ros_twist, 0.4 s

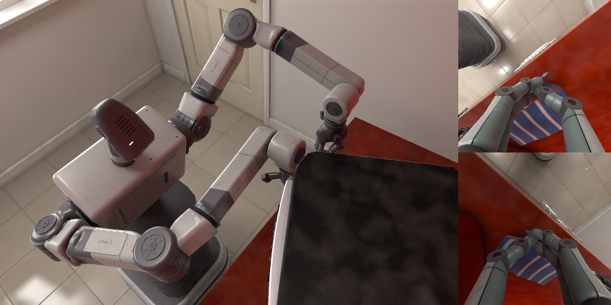R 512 282 984, 8 12 -99, -68 73 3, 0, tips 0 -7 146, 12 3 147, -12 2 147. L 508 470 984, -2 -2 -100, 65 76 -3, 0, tips 0 3 143, 12 5 144, -12 3 145. Camera 763 -191 1868, -46 42 -78, 75 65 -9

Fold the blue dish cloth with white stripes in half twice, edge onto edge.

right_twist: {linear: {x: -0.015, y: 0.033, z: 0.186}, angular: {x: 0.27, y: -0.21, z: 0.00}}
right_gripper: {position: 0.000}
right_thumb: {thumb_x: 0.000, thumb_y: 0.000, thumb_z: 0.000}
right_index: {index_x: 0.000, index_y: 0.000, index_z: 0.000}
right_middle: {middle_x: 0.000, middle_y: 0.000, middle_z: 0.000}
left_twist: {linear: {x: 0.003, y: 0.039, z: 0.182}, angular: {x: 0.00, y: 0.00, z: 0.00}}
left_gripper: {position: 0.001}
left_thumb: {thumb_x: 0.000, thumb_y: 0.000, thumb_z: 0.000}
left_index: {index_x: 0.000, index_y: 0.000, index_z: 0.000}
left_middle: {middle_x: 0.000, middle_y: 0.000, middle_z: 0.000}
